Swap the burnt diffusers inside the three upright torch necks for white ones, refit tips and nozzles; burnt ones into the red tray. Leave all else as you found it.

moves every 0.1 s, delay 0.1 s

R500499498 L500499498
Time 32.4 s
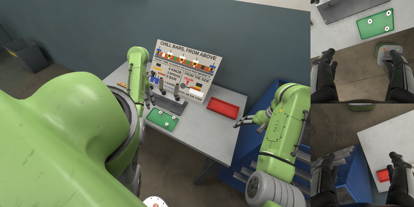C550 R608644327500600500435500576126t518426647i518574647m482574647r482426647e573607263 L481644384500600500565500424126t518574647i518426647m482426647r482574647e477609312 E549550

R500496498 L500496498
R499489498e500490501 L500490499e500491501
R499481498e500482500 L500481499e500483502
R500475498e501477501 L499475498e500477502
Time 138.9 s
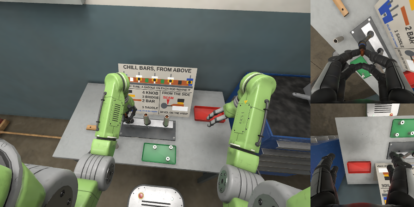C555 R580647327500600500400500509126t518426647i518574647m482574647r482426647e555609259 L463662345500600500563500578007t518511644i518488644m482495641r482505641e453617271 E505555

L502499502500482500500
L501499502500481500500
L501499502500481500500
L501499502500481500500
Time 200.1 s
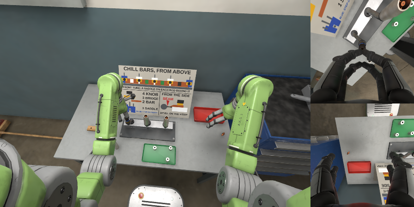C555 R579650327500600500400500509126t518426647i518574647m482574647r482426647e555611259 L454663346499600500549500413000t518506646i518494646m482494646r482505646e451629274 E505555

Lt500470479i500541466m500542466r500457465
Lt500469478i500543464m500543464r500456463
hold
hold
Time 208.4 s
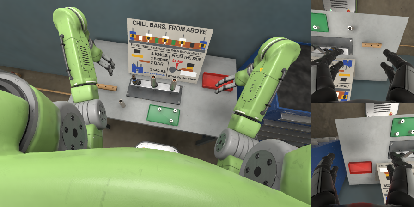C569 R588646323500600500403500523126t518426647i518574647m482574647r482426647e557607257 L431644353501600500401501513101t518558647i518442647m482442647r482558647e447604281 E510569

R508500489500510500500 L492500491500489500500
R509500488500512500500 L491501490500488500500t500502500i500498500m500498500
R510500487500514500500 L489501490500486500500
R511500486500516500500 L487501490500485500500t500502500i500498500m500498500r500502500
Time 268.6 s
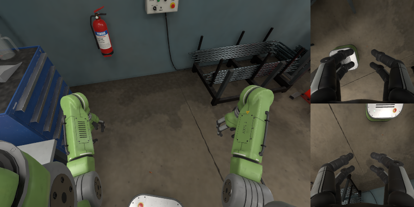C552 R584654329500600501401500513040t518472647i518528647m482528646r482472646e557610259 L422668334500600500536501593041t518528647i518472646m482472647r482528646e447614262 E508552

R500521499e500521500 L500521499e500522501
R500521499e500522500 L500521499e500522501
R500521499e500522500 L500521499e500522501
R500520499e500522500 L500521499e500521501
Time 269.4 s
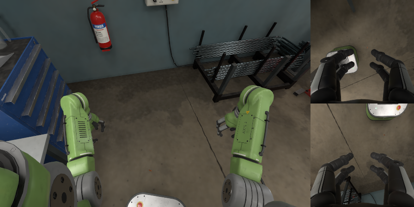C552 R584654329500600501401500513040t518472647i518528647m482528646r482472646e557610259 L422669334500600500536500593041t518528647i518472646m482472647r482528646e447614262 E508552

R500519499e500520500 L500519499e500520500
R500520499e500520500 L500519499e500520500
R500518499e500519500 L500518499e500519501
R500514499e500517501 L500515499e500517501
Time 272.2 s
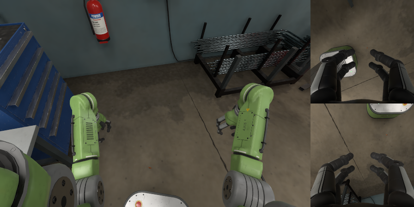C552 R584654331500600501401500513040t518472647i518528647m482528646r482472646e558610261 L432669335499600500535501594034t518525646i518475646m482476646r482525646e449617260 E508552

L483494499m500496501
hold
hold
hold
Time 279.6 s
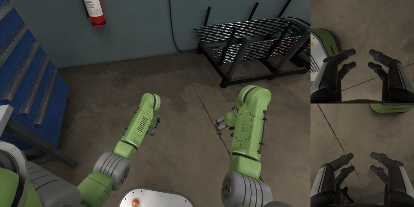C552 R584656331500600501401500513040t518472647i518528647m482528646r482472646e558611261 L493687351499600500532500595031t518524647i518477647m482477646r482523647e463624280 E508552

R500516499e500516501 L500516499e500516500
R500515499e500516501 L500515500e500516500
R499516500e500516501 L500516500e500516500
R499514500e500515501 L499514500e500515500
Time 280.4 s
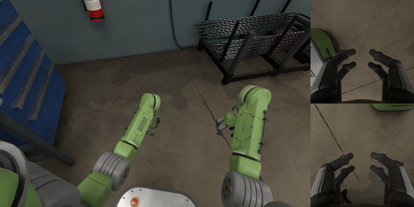C552 R584656331500600501401500513040t518472647i518528647m482528646r482472646e558611261 L493687351499600500532500595031t518524647i518477647m482477646r482523647e463624280 E508552

R499515500e500516501 L500516499e500516500
R499515499e500516501 L500515499e500516500
R500515499e500516501 L499515499e500516500
R500515500e500515501 L499515500e500515500
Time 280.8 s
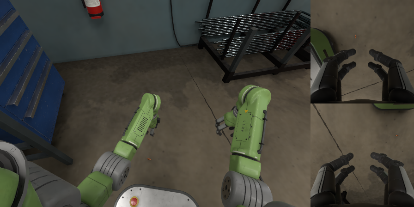C552 R584656331500600501401500513040t518472647i518528647m482528646r482472646e558611261 L493687350499600500532500595031t518524647i518477647m482477646r482523647e463624280 E508552

R500514500e500514501 L500514500e500515500
R499513499e500514501 L500513500e500515500
R499511499e501514501 L500511500e500514500
R500507499e501511502 L500507500e500512500
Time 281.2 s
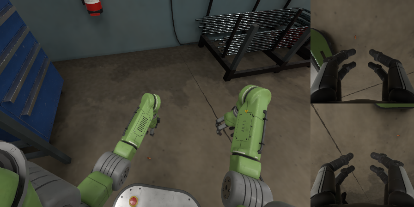C552 R584656331500600501401500513040t518472647i518528647m482528646r482472646e558611261 L493687351499600500532500595031t518524647i518477647m482477646r482523647e463624280 E508552

R500503500 L500503499
hold
hold
hold
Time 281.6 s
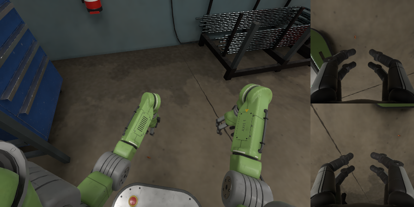C552 R584655331500600501401500513040t518472647i518528647m482528646r482472646e558611261 L493686350499600500532500595031t518524647i518477647m482477646r482523647e463624280 E508552

hold
R500500499 L500500500
R500503499e500503501 L500503500e500504500
R500508499e500508501 L500508500e500509500
R500513500e500514501 L499513500e500514500
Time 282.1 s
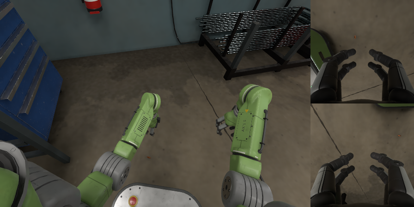C552 R584655331500600501401500513040t518472647i518528647m482528646r482472646e558610261 L493686351499600500532500595031t518524647i518477647m482477646r482523647e463624280 E508552

R500516500e500518501 L499517500e500518500
R499521499e500521501 L500521499e500521500
R499524499e500523500 L500524499e500522500
R500527500e500525500 L500527499e500524500
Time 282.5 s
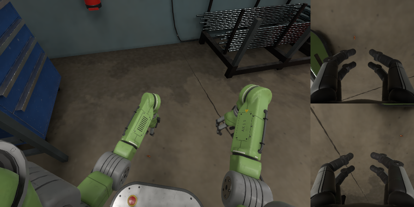C552 R584656331500600501401500513040t518472647i518528647m482528646r482472646e558610261 L493686351499600500532500595031t518524647i518477647m482477646r482523647e463623280 E508552

R500525500e500525501 L500525500e500524500
R500521499e500523501 L500522500e500523500
R499520499e500521501 L500520500e500522500
R499521500e500521501 L500520500e500521500
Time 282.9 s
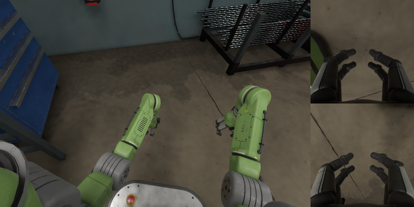C552 R584656331500600501401500513040t518472647i518528647m482528646r482472646e558610261 L493687351499600500532500595031t518524647i518477647m482477646r482523647e463624280 E508552

R500521500e500521501 L500521500e500521500
R500521500e500522501 L500522500e499521500
R500520499e500521501 L499520500e499521500
R500520499e500521501 L499520500e499521500
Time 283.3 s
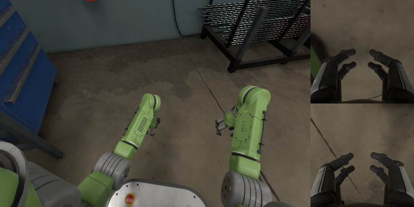C552 R584657331500600501401500513040t518472647i518528647m482528646r482472646e558611261 L493688351499600500532500595031t518524647i518477647m482477646r482523647e463624280 E508552

R500519499e500520501 L500519500e500521500
R499519500e500520501 L500520499e500521500
R499520500e500521501 L500520500e500520500
R500520500e500521501 L500521500e500520500
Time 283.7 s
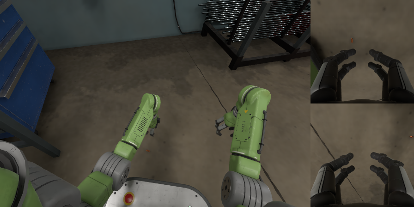C552 R584657331500600501401500513040t518472647i518528647m482528646r482472646e558610261 L493688351499600500532500595031t518524647i518477647m482477646r482523647e463624280 E508552

R500520499e500520501 L500520500e500520500
R500519499e500520500 L500519499e500520499
R500518500e500519501 L500517500e500520499
R500519500e500520501 L500519500e500520500
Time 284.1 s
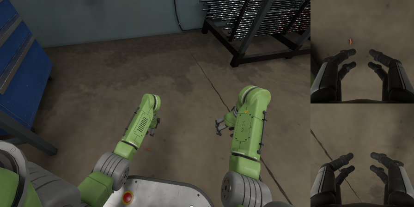C552 R584657331500600501401500513040t518472647i518528647m482528646r482472646e558611261 L493688351499600500532500595031t518524647i518477647m482477646r482523647e463624280 E508552

R500520500e500521501 L500520500e500520500
R500520500e500520501 L500520500e500520500
R499518499e500519500 L500518500e500519500
R499515499e500517500 L500515500e499518499
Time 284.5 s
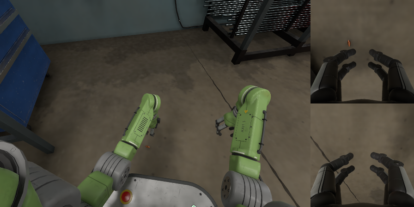C552 R584657331500600501401500513040t518472647i518528647m482528646r482472646e558611261 L493688351499600500532500595031t518524647i518477647m482477646r482523647e463624280 E508552

R500510500e500514501 L500510500e499516499
R500505500e501508502 L500505500e500509500
hold
hold
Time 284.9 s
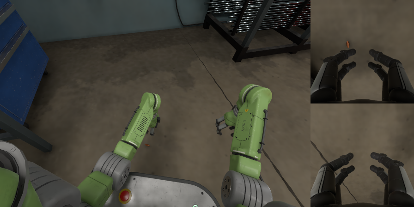C552 R584655331500600501401500513040t518472647i518528647m482528646r482472646e558611262 L493686351500600500532500595031t518524647i518477647m482477646r482523647e463625280 E508552

hold
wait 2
L499502498t500499500
L499503496
L499506492
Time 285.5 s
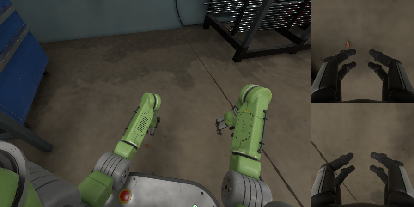C552 R584656331500600501401500513040t518472647i518528647m482528646r482472646e558611262 L493687350499600500532500595031t518523647i518477647m482477646r482523647e463625280 E508552

L498509489i500501500m500501500r500499500
L497512486
L498513484t500499500m500500501
L498514483500500499500m500501500
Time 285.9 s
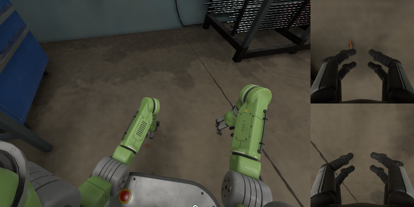C552 R584656331500600501401500513040t518472647i518528647m482528646r482472646e558611262 L492690346499600500532500595030t518523647i518477647m482477646r482523647e461627276 E508552

L497515483i500501500r500499500
L497516485
L498517487
L498518489
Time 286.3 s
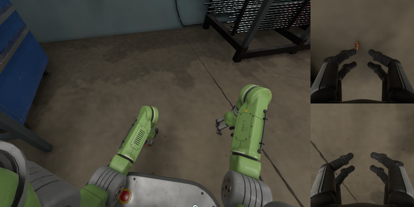C552 R584656331500600501401500513040t518472647i518528647m482528646r482472646e558611262 L491697339500600500532500595028t518522647i518478647m482478646r482522647e459630269 E508552

L498517492501499500500
L499511496
L499504498500500500500
Lt500499500m500501500
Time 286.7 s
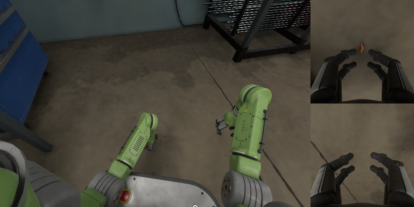C552 R584656331500600501401500513040t518472647i518528647m482528646r482472646e558611262 L490704336500600500531500595028t518522647i518478647m482478646r482522647e458633266 E508552

L500504499
L500511499
L500511500
L500507500
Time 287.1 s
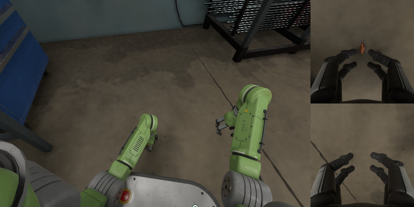C552 R584656331500600501401500513040t518472647i518528647m482528646r482472646e558611262 L490706335500600500531500595027t518521647i518478647m482479646r482522647e458633266 E508552

hold
hold
L500500500
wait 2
L500501499t500498500i500502500m500501500r500498500
L500502499t500493498i500509498m500508498r500491498
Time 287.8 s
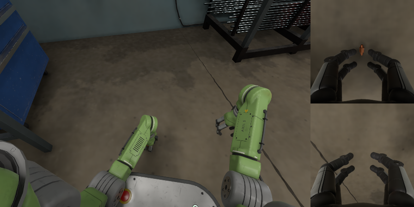C552 R584656331500600501401500513040t518472647i518528647m482528646r482472646e558611262 L491708336500600500531500595026t518521647i518479647m482479646r482522647e458634267 E508552

L500500500t500498500i500502500m500501500r500498500
Lt500495498i500509497m500509497r500491497
Lt500491496i500514494m500515494r500485494
Lt500488494i500518492m500519492r500482492
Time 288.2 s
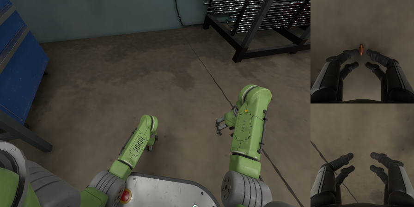C552 R584656331500600501401500513040t518472647i518528647m482528646r482472646e558612262 L491708336500600500531500595013t518515645i518486645m482486644r482514645e458634267 E508552

Lt500492497i500512495m500513495r500488495
Lt500509504i500488506m500489505r500511505
R500498500 Lt500511504i500485506m500486505r500513505
R500495500e500496500 Lt500510503r500512504e500497500
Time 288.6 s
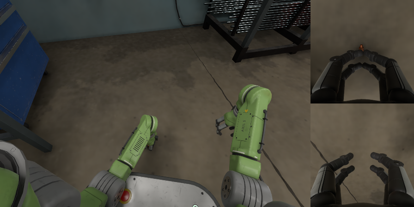C552 R584656331500600501401500513040t518472647i518528647m482528646r482472646e558611262 L491708336500600500531500595006t518513645i518491644m482490644r482510644e458634267 E508552

R500491500e500491500 L500501499e500493501
R500487500e500487500 L500500500e501489501
R500485499e500485500 Le501487502
R500483499e499484500 Li500499500e501487503
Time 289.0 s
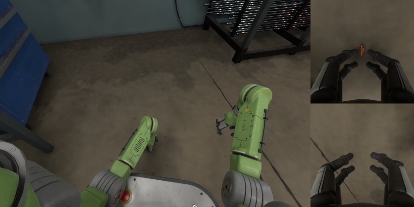C552 R584655331500600501401500513040t518472647i518528647m482528646r482472646e558612262 L491712336500600500531500595022t518520646i518481647m482481646r482519647e458635267 E508552

R500481500e500483500 Le501488502
R499481500e500484501 Le501489502
R499484500e500486500 Le501489502
R500487500e500488500 Le501490502
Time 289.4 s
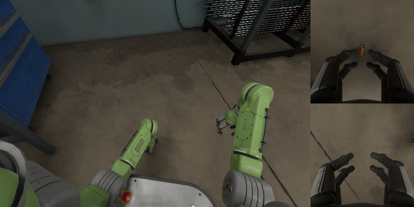C552 R584653331500600501401500513040t518472647i518528647m482528646r482472646e558610262 L491718336500600500531500595023t518520646i518481647m482481646r482519647e459635269 E508552

R500489500e500490500 Le501491502
R500490500e500491500 Le501492502
R500491500e500491500 L500499500e501493501
R500492500e500492500 Le501494501
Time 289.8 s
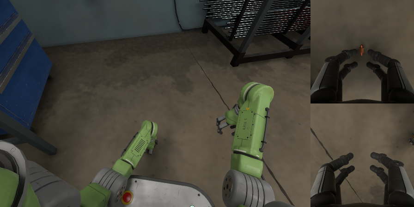C552 R584653331500600501401500513040t518472647i518528647m482528646r482472646e558610262 L491722336500600500531500595023t518520646i518481647m482481646r482519647e459635270 E508552

R500493499e500494500 Le501494501
R500493499e500495500 Le501494501
R500494500e500495500 L500499500e501495501
R500496500e500496500 Le501496501
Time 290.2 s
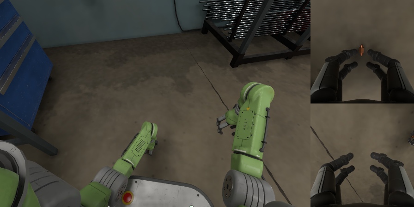C552 R584652331500600501401500513040t518472647i518528647m482528646r482472646e558609262 L491725336500600500531500595023t518520646i518481647m482481646r482519647e460635271 E508552

Re499497500 Le501496501
Re499498499 Le501496501
Re499499500 L500499500e501497501
hold
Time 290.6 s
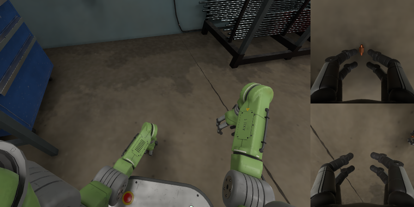C552 R584654331500600501401500513040t518472647i518528647m482528646r482472646e558609261 L491726336500600500531500595023t518520646i518481647m482481646r482519647e460635271 E508552

Lt500501500i500498500m500498500r500502500
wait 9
L500500501
L500501500
L500503499
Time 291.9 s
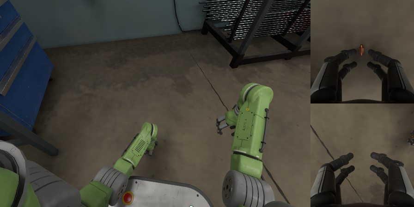C552 R584654331500600501401500513040t518472647i518528647m482528646r482472646e558609261 L491726336500600500531500595026t518521646i518479647m482479646r482521647e460635271 E508552

L500504499
L500504500
L500503500
L500503500
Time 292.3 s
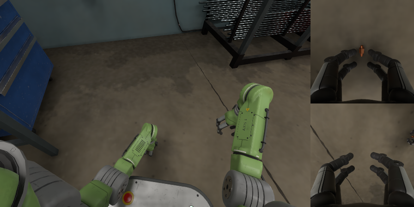C552 R584654331500600501401500513040t518472647i518528647m482528646r482472646e558609261 L491728336500600500531500595026t518521646i518479647m482479646r482521647e460635272 E508552

L500502499
L500502499
L500501500
L500501501
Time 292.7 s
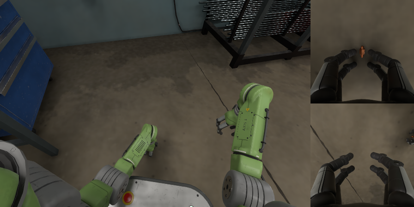C552 R584654331500600501401500513040t518472647i518528647m482528646r482472646e558609261 L490730335500600500531500595026t518521646i518479647m482479646r482521647e460635272 E508552

L500501500
L500501500
L500501500
L500502500
L500500500i500501500
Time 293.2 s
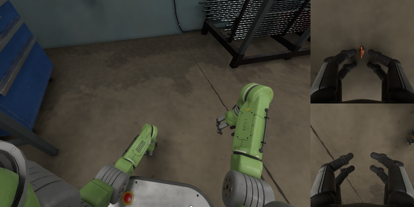C552 R584654331500600501401500513040t518472647i518528647m482528646r482472646e558609262 L491730336500600500531500595026t518521646i518478646m482479646r482521646e461635272 E508552

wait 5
Lt500497500i500503500m500503500r500497500
L500500499t500495500i500505500m500504500r500495500
Lm500504500
L500500500t500496500i500505500m500504500r500495500
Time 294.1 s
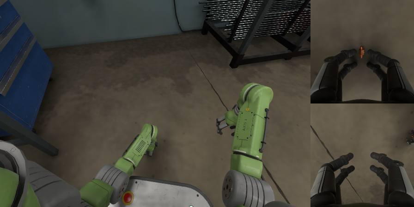C552 R584654331500600501401500513040t518472647i518528647m482528646r482472646e558609262 L491730335500600500531500595023t518518646i518479647m482481646r482519647e461635272 E508552

Lt500496500i500505500m500504500r500495500
Lt500496500i500506500m500504500r500495500
L500500501t500496500m500504500r500495500
Lt500496500i500507499m500504500r500495500
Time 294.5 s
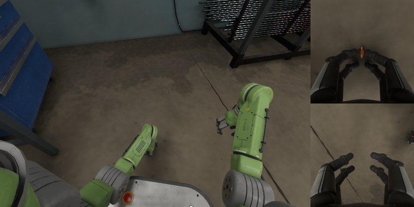C552 R584654331500600501401500513040t518472647i518528647m482528646r482472646e558609262 L490730335500600500531500595017t518513646i518480647m482485646r482513647e461635272 E508552

L500500501t500496500i500508499m500504500r500495500
Lt500496500m500504500r500495500
Lt500501500i500502499m500504500r500496500
L500500500t500501500m500504500r500497500
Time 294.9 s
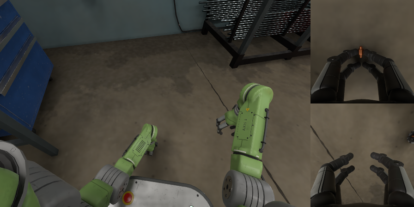C552 R584654331500600501401500513040t518472647i518528647m482528646r482472646e558609262 L490730335500600500531500595011t518509647i518483648m482490646r482507647e461635272 E508552

Lm500505501
Lt500497499i500504499m500502499r500497499
Lt500493497i500509497m500507496r500492496
Lt500491496i500512496m500509494r500489494
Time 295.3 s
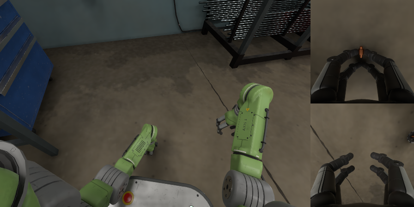C552 R584654331500600501401500513040t518472647i518528647m482528646r482472646e558609262 L490730335500600500531500595011t518511647i518484647m482492648r482506647e461635272 E508552

L500500500
L500501500m500509496
hold
L500501500
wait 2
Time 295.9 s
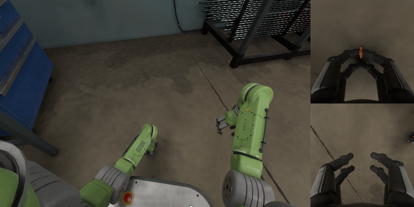C552 R584654331500600501401500513040t518472647i518528647m482528646r482472646e558609262 L491730336500600500531500595009t518509646i518484647m482493646r482504646e461635272 E508552

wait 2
L500499500
L500496500
L500494500
L500493500
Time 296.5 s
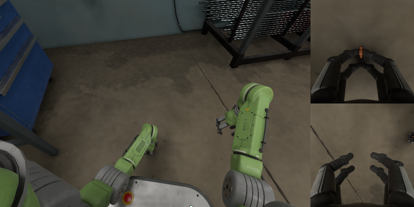C552 R584654331500600501401500513040t518472647i518528647m482528646r482472646e558609261 L490729335500600500531500595009t518509646i518484647m482493646r482504646e460635272 E508552

L500493500
L500494500
hold
hold
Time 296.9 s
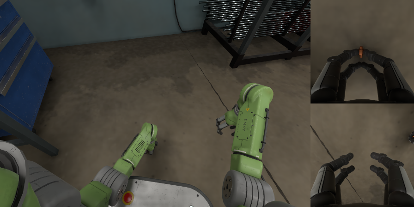C552 R584654331500600501401500513040t518472647i518528647m482528646r482472646e558609261 L491727336500600500531500595009t518509646i518484647m482493646r482504646e460635271 E508552

hold
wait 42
L500498499
R500496500e500497500 L500496499e499497499
R500492500e500493500 L500493500e500493500
